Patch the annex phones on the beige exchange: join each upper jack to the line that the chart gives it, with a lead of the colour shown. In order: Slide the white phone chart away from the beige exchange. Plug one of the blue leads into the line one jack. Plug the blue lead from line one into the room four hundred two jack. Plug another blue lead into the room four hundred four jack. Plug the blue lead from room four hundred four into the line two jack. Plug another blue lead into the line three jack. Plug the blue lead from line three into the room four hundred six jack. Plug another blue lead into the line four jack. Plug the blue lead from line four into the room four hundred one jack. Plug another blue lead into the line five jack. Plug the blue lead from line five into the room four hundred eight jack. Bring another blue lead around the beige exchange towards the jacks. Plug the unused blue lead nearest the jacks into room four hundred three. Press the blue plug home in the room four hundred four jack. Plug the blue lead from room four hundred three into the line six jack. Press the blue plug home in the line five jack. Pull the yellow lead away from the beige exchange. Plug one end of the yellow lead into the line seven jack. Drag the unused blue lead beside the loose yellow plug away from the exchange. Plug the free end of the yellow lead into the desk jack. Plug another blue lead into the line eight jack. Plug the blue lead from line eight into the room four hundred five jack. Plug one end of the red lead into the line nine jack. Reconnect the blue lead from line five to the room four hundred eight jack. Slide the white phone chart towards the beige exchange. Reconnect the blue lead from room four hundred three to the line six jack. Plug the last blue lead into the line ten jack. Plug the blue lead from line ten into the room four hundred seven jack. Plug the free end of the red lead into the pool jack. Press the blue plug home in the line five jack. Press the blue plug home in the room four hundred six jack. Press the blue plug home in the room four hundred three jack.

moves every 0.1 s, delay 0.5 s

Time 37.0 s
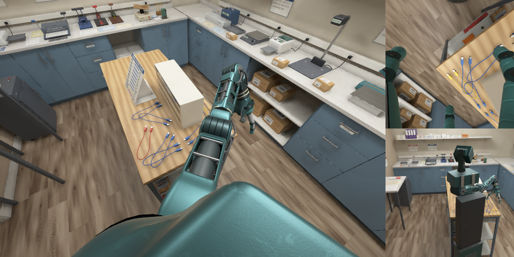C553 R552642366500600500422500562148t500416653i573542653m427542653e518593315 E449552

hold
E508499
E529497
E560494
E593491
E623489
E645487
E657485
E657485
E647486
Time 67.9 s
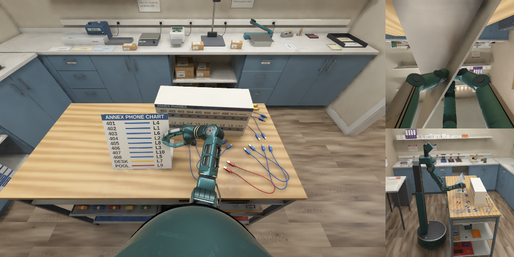C551 R466649353404523486502451413000t500490653i506504652m494504651e510642283 E500550

R476501499t501520488i486488489m515490489
R475501499t501520488i486487489m515490489
R474501499t501520488i486487489m515490489
R473501500t501520488i486487489m515490489
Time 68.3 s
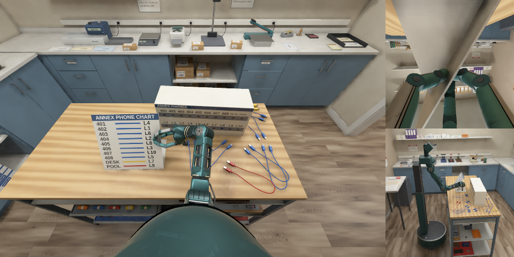C551 R456649353404523485502451413000t500490653i506504652m494504651e506643282 E500550

R474501500t501520488i486487489m515490489
R474501500i487487489m515490489
R475501500i487487489m515490489
R480501500t501521488i487487490m515490490
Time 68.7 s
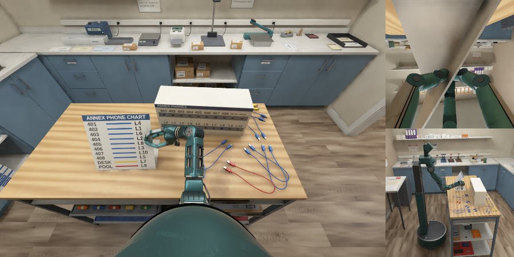C551 R446649352404523485502451413000t500490653i506504652m494504651e502643281 E500550

R487501500t501521488i487487490m515490490
R494501501t501521487i487487489m515489489
Rt501521487i487487489m515489489
Rt501521487i487487490m515489489
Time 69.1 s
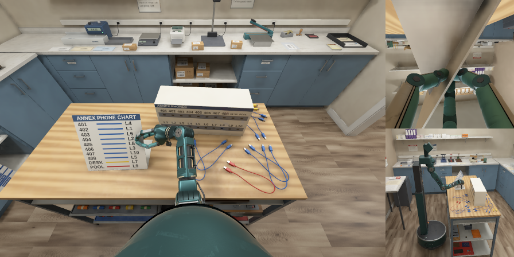C551 R435649352404523485502451413000t500490653i506504652m494504651e498643281 E500550

Rt501521487i487487490m515489489
Rt501521487i487487490m514489489
R499502501t501521487i488487490m514489490
R500503501t501521487i488487490m514490490
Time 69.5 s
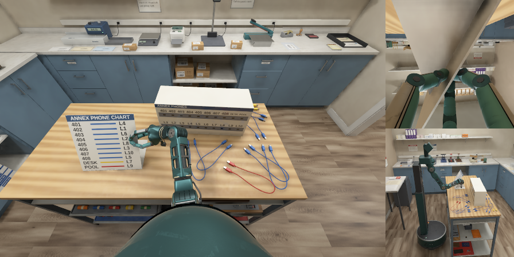C551 R429649352404523485502451413000t500490653i506504652m494504651e496643282 E500550

Rt501521487i488487490m514490490
Rt501521487i488487490m514490490
Rt501521487i488487490m514490490
Rt501521487i488486490m514490490
Rt501516491i490491493m511492493
Rt500506497i497496498m504497498
Rt500499500i501500500m499500500
Rt500499500i501501500
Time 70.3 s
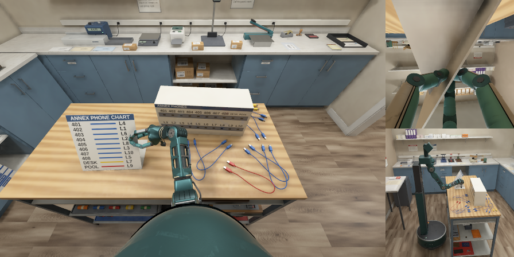C551 R429649352404522486502451413001t500489653i507504652m493504652e495643282 E500550

R499503501t500499500i502501500m499501500
Rt500498500i502501500m498501500
Rt500495499i506504500m495503500
Rt500490499i512507500m489507500
Rt500486500i518511500m482510500
Rt500484500i518510500m482510500
Ri511506501m489506501
hold
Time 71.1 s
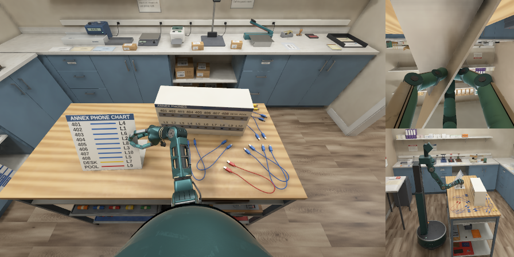C551 R429649352404523485502451413007t500486653i509505652m491505652e496643282 E500550

Ri501500500
hold
hold
hold
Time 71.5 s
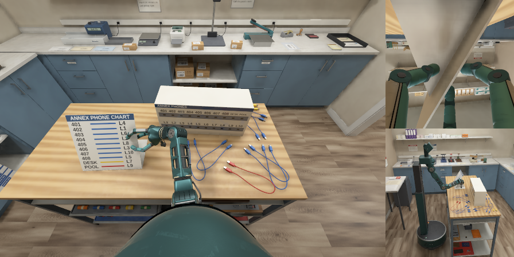C551 R429650352404523485502451413046t500470653i527516652m473516652e496643281 E500550

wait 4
R509498501
R520495503
R533491505
R541489507
R545492508500501500500
R545498508499503499500
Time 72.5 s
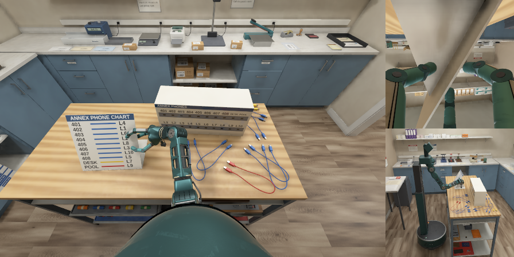C551 R429650352404523485502451413051t500466653i529517652m470517653e496643281 E500550

R545502508499507497500
R544502507499510495500
R540503504499513494500
R535503503498515494500
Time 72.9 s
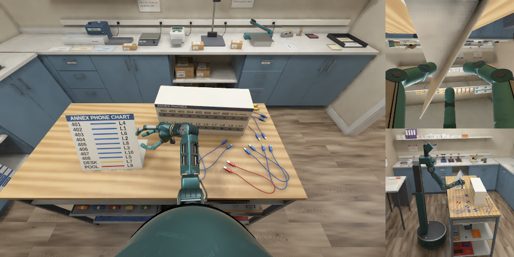C551 R443646354404523486501451413051t500466653i529517652m470517653e500642283 E500550

R529503503498516493500
R524502503498517493500
R520503503499516493500
R518504502499516493500
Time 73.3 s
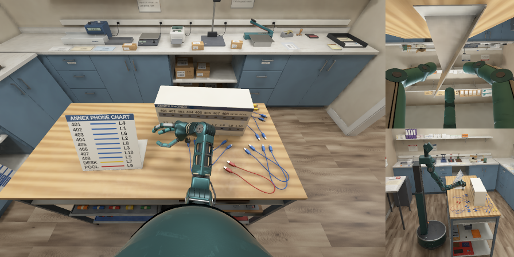C551 R462646358404527497489450414051t500466653i529517652m470517653e507642283 E500550

R516504502498516493500
R514504501498516493500
R512505501498516493500
R511506501498516493500
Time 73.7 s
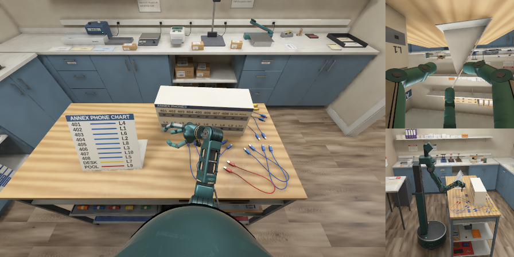C551 R474648360409537518464450421051t500466653i529517652m470517653e509645277 E500550

R510506501499516493500
R509506502499516493500
R508506502498517493500
R507506501498517493500
